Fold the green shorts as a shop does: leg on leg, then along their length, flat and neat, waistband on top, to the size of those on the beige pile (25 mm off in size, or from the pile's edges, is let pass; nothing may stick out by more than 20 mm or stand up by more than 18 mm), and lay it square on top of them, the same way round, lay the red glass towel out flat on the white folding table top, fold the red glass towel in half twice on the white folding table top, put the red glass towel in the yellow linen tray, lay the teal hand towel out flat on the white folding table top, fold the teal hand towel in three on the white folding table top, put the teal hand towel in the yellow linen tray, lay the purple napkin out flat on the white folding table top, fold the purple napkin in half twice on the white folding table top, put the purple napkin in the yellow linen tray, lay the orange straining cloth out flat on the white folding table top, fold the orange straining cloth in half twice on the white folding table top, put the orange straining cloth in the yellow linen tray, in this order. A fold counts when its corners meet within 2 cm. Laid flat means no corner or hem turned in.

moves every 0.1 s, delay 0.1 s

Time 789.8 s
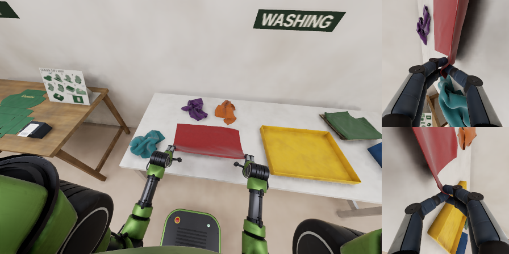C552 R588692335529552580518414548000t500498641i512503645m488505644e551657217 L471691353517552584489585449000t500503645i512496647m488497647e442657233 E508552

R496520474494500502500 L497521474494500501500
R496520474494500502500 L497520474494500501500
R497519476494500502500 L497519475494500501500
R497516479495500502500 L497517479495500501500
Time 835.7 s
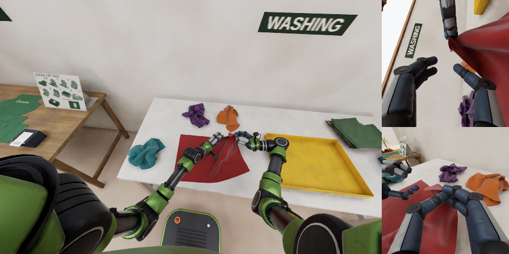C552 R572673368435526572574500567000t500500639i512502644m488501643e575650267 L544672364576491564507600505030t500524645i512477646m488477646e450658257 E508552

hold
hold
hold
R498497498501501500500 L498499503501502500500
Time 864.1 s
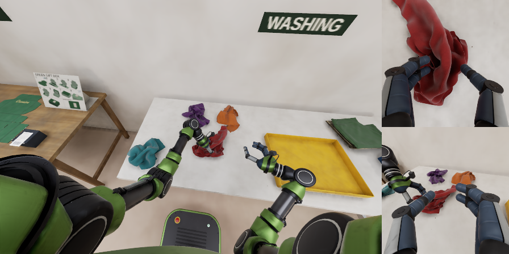C552 R579655336467525591594500534040t500471645i512528647m488528647e553658233 L531697361547587516533500405058t500538646i512463647m488463647e463648289 E508552

L501506499
L501506499
L501506500
L501506500
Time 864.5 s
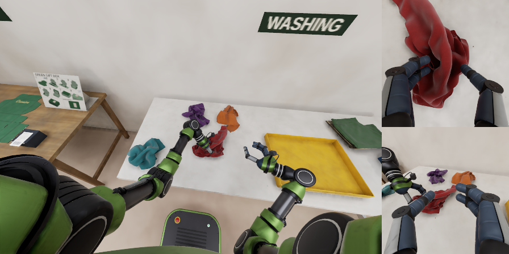C552 R579655336467525591594500534040t500471645i512528647m488528647e553658233 L532699361547587516533500405058t500538646i512463647m488463647e464648290 E508552

L501506500
L501506499
L501506499
L501506500t500499500m500501500
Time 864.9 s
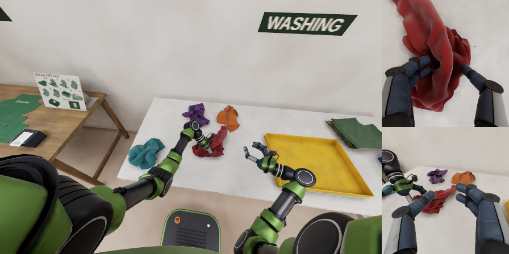C552 R579655336467525591594500534040t500471646i512528647m488528647e553658233 L532701361547587516533500406058t500538646i512463647m488463647e464647290 E508552

L501506500
L501506500
L501506499
L501506500
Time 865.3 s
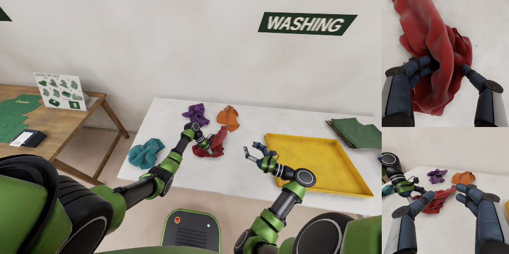C552 R579655336467525591594500534040t500471646i512528647m488528647e553658233 L533704362547587516533500406057t500537646i512463647m488463647e464647291 E508552

L502506500
L502506500
L501505500
hold
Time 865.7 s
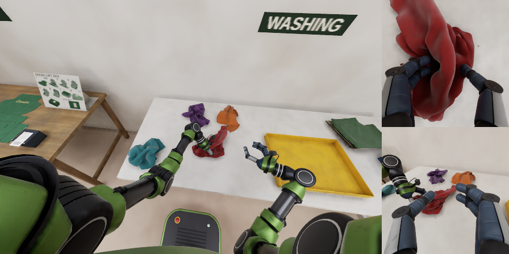C552 R579655336467525591594500534040t500471646i512528647m488528647e553658233 L534706362547587516533500405057t500537646i512463647m488464647e465647291 E508552

L500501499
hold
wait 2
Lt500496500i500504500m500504500
Lt500495500i500505500m500505500
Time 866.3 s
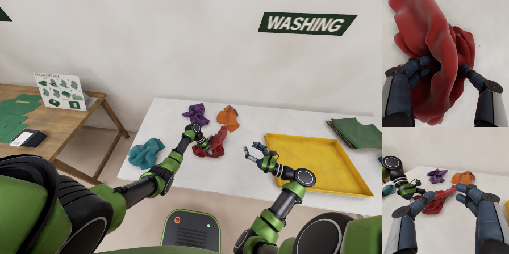C552 R579655336467525591594500534040t500471646i512528647m488528647e553658233 L534707362547587516533500406057t500537646i512463647m488464647e465646292 E508552

Lt500495500i500505500m500505500
Lt500495500i500505500m500505500
Lt500494500i500505500m500505500
Li500506500m500505500
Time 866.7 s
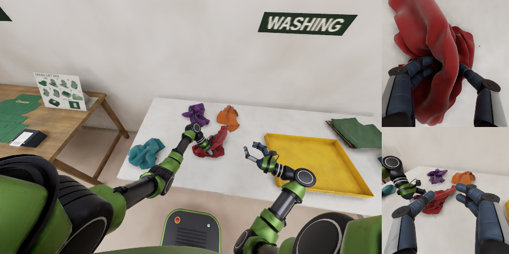C552 R579655336467525591594500534040t500471646i512528647m488528647e553658233 L534707362547587516533500406045t500532646i512469647m488469647e465646292 E508552

Lt500494500i500506500m500505500
Lt500494500i500506500m500505500
Lt500494500i500506500m500505500
Lt500494500i500506500m500505500
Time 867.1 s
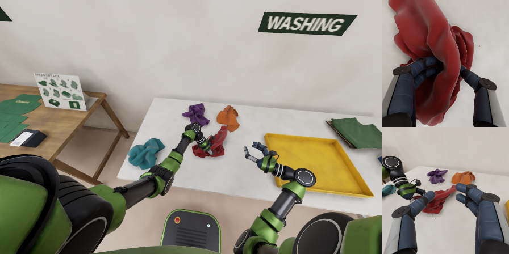C552 R579655336467525591594500534040t500471646i512528647m488528647e553658233 L534707362547587516533500406033t500525646i512475647m488475647e465646292 E508552

Lt500494500i500506500m500505500
Lt500494500i500506500m500505500
Lt500494500i500506500m500505500
Lt500494500i500506500m500505500
